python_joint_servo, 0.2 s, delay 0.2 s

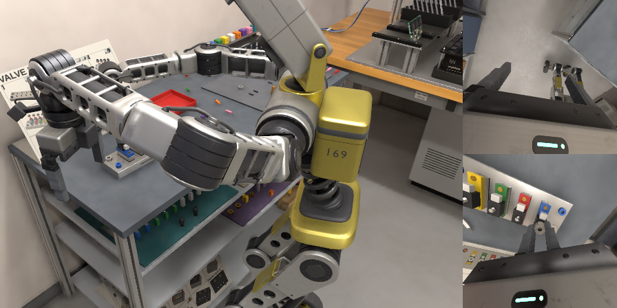R joints 89 2 -90 44 -91 89 -148, 576 -35 100, 0 0 -100, -17 98 0, 20. L joints -14 124 28 95 124 -96 20, 385 383 317, 0 0 -100, 0 -100 0, 110. Torso joints 383. Base. Camera -65 878 805, 24 -77 -59, -95 -30 1
right.servo_j([1.553, 0.037, -1.567, 0.768, -1.582, 1.557, -2.585])
right.gripper.move(0.020)
left.servo_j([-0.250, 2.170, 0.488, 1.655, 2.166, -1.681, 0.343])
left.gripper.move(0.110)
torso.move(0.383)
base.move(0.000, 0.000, 0.000)

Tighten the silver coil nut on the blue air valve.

right.servo_j([1.553, 0.037, -1.567, 0.768, -1.584, 1.557, -1.868])
right.gripper.move(0.014)
